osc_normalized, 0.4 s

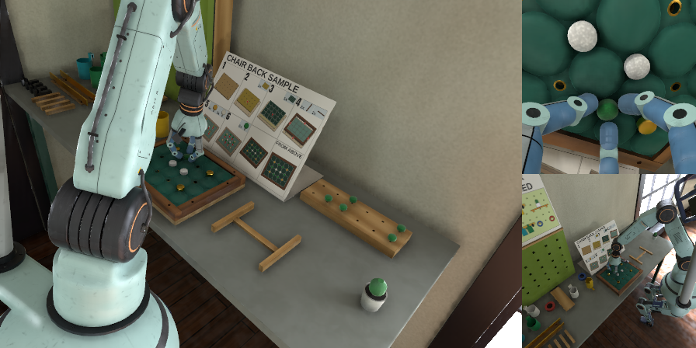R 402 193 52, 3 12 -99, 21 97 12, 24, tips 0 -20 146, 16 9 146, -18 10 146. Base. Camera -320 -393 678, 73 35 -59, 50 -86 12

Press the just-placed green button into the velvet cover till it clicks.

[0.013, 0.059, 0.080, -0.083, 0.021, 0.000, 0.62, 0.000, -0.007, 0.000, 0.000, 0.000, 0.000, -0.007, 0.006, 0.001, 0.000, 0.000, 0.000]
